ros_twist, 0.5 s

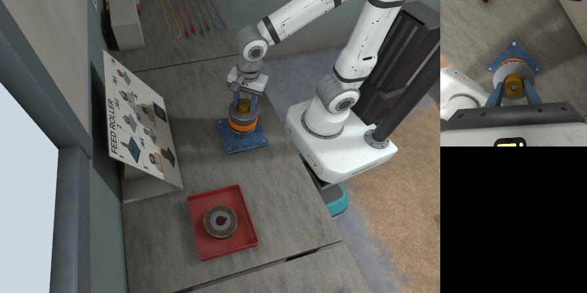R 382 -68 160, 0 0 -100, 68 -73 0, 44. Base. Camera 709 458 806, -24 -52 -82, -91 40 1

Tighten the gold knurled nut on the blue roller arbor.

twist: {linear: {x: 0.000, y: 0.000, z: 0.000}, angular: {x: 0.00, y: 0.00, z: 2.08}}
gripper: {position: 0.044}
cmd_vel: {linear: {x: 0.000, y: 0.000}, angular: {z: 0.000}}
